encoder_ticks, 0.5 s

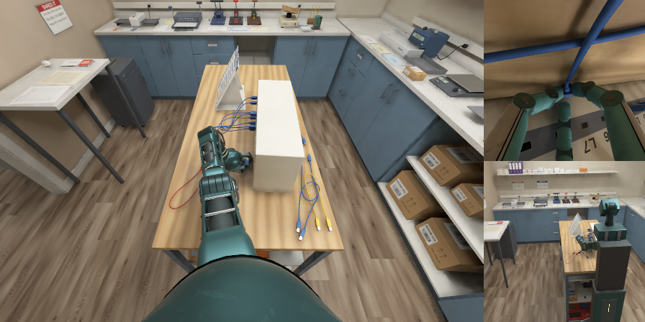R joints -13 53 36 -25 -108 34, 657 -21 20, 41 -63 -66, 83 -3 55, 15, tips 0 -9 154, 16 9 154, -17 10 153. Torso joints 694. Base. Head 0 50. Camera 108 0 685, 64 0 -77, 0 -100 0
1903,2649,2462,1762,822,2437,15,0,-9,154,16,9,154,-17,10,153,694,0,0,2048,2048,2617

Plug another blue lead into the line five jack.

1882,2654,2509,1757,788,2465,0,0,1,149,2,1,148,-17,10,153,694,0,0,2048,2049,2617
